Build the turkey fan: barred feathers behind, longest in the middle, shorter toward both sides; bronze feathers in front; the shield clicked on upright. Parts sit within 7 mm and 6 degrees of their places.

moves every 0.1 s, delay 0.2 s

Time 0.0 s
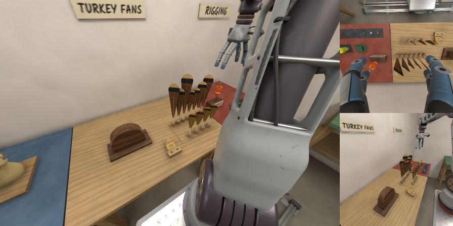C540 R577546394500600500414500450126t518426647i518574647m482574647r482426647e548479305

hold
R499500500500501500500t500504500i500496500m500496500r500504500
R498500500500504500500t500507500i500493500m500493500r500507500
R495501500500506500500t500510500i500490500m500490500r500510500
R493501500500509500500t500510500i500490500m500490500r500510500
R491501500500512500500t500509500i500490500m500490500r500510500
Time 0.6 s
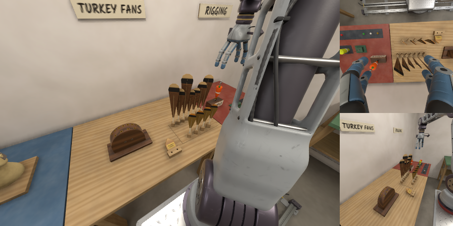C540 R577546394500600500412500453120t518432647i518568647m482568647r482432647e547479305

R490501501500514500500t500507500i500490500m500490500r500510500
R488502501500515500500t500505500i500489500m500489500r500511500
R487502501500516500500t500505500i500489500m500489500r500511500
R487501500500516500500t500506500i500489500m500489500r500511500
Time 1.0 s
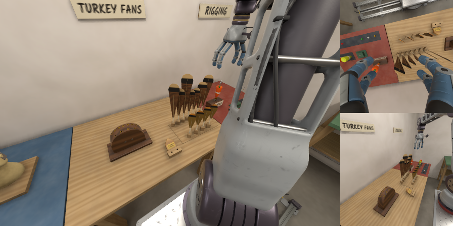C540 R573546394500600500405500470097t518443647i518556647m482556647r482444647e546478304

R488501500500516500500t500507500i500489500m500489500r500511500
R488501500500516500500t500508500i500489500m500489500r500511500
R488502500500516500500t500508500i500489500m500489500r500511500
R488501500500516501500t500509500i500488500m500488500r500512500
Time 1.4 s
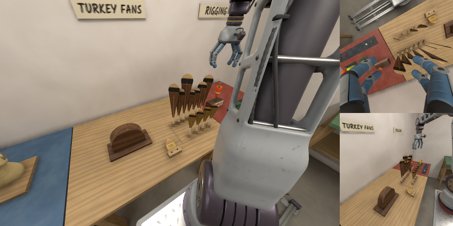C540 R567547394500600500400500493076t518450647i518542647m482542647r482458647e544478303

R487501500500516501500t500509500i500488500m500488500r500512500
R487501501500516500500t500509500i500488500m500488500r500512500
R488501501500516500500t500509500i500494500m500494500r500506500
R488501501500516500500t500510500i500494500m500494500r500506500
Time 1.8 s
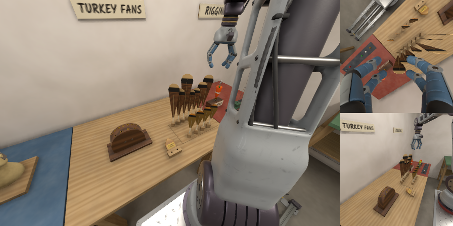C540 R561547394500600500402500517052t518461647i518529647m482529647r482471647e543477303

R488501501500516500500t500511500
R488501500500515500500t500505499i500498499m500498499r500502499
R489501499500515500500t500509497i500486495m500486495r500514495
R488502499500516500500t500502500i500499500m500499500r500501500
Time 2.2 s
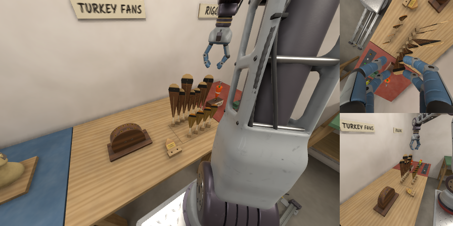C540 R556548395500600500409500540032t518474647i518522647m482522647r482478647e541477302

R488502500500516500500t500501500i500498500m500498500r500502500
R488502500500516500500t500508498i500491497m500491497r500509497
R487502500500516500500t500502501i500504501m500504501r500496501
R487503500500516501500
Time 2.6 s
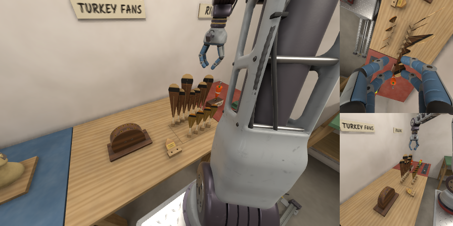C540 R551549395500600500420500561024t518477646i518517646m482517646r482483646e540477302

R488502500500516501500t500497502
R488501501500516500500
R488501501500516500500i500501500m500501500r500499500
R488502501500516500500
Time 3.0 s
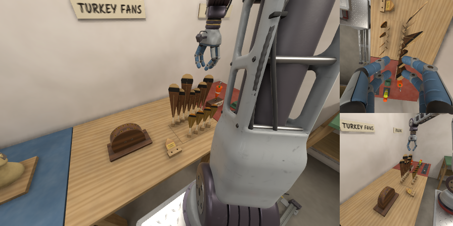C540 R546550395499600500437500578025t518479647i518520647m482520647r482480647e538477301

R488502502500516500500
R487503501500515500500
R488503500500515500500
R487502500501516500500
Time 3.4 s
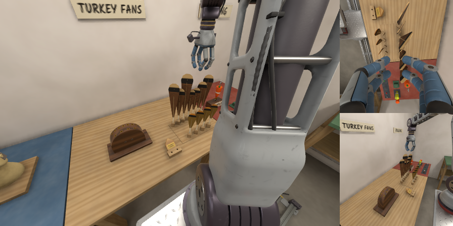C540 R541550396500600500458500591025t518479647i518521647m482521647r482479647e537477302

R488501501500516500500
R488501501500516500500
R488503501500516500500
R488503500500516500500
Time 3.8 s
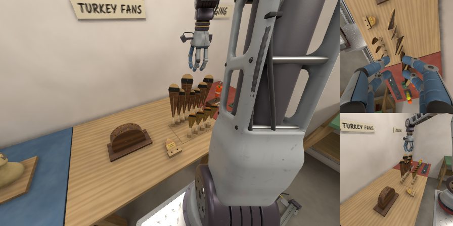C540 R535551396500600500480500598025t518479647i518521647m482521647r482479647e535477302

R488502501500516501500
R488501501500514501500
R490501500500512500500
R493501500500510500500
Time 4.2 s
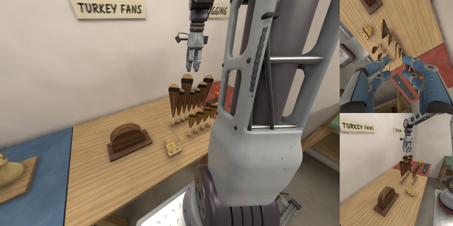C540 R530552396499600500504500600025t518479647i518521647m482521647r482479647e534477302

R495500500500507500500
R497500500500504500500
hold
hold
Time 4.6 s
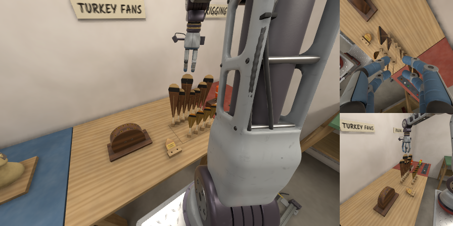C540 R527552396500600500517500599025t518479647i518521647m482521647r482479647e533477303

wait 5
R499504500t500503500i500498500m500498500r500502500
R499510500t500502500i500499500m500499500r500501500
R498517501t500508497i500489497m500489497r500510497
R498521501t500502500i500499500m500499500r500501500
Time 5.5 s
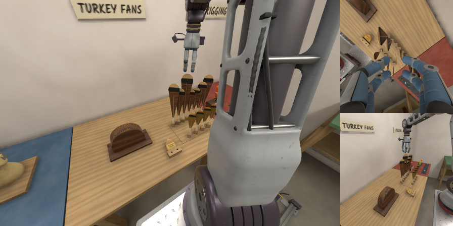C540 R527553396500600500517500598025t518480647i518521647m482521647r482479647e533477303

R498523501t500503499i500497499m500497499r500503499
R499522500t500507498i500491497m500491497r500510497
R499518500t500499501i500501501m500501501r500499501
R500513500
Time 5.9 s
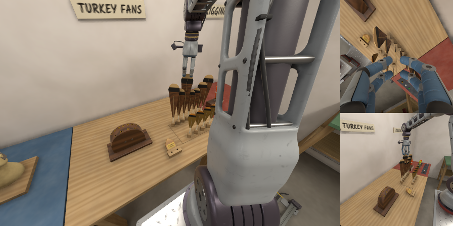C540 R526561397500600500517500599016t518484646i518516646m482516646r482484646e532478304

R500506500
Rt500498500
R500500499
hold
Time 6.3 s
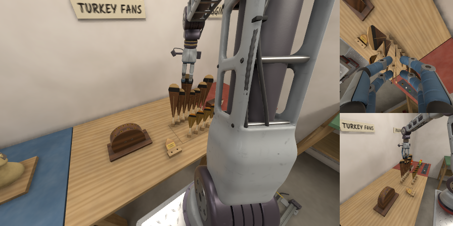C540 R526567397500600500517500599016t518484647i518516646m482516646r482484646e532478306

Rt500502500i500498500m500498500r500501500
Rt500505500i500495500m500495500r500505500
hold
Rt500505500i500495500m500495500r500505500
Rt500505500i500495500m500495500r500505500
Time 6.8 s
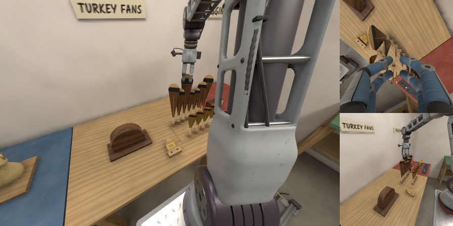C540 R526567397500600500517500599011t518487646i518514647m482514647r482485647e532478306

Rt500505500i500495500m500495500r500505500
Rt500505500i500495500m500495500r500505500
Rt500504500i500495500m500495500r500505500
Rt500505497i500492496m500492496r500508496
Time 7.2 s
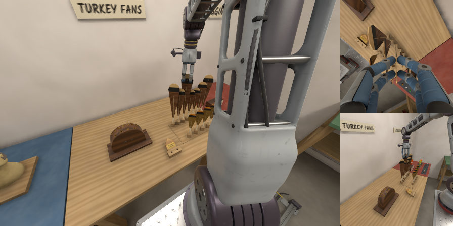C540 R526567397500600500517500599001t518492647i518509647m482509647r482491647e532478306

Rt500516491i500476486m500476486r500523487
Rt500526483i500463473m500464473r500536474
Rt500528481i500461471m500462471r500538471
Ri500462471
Rr500537472
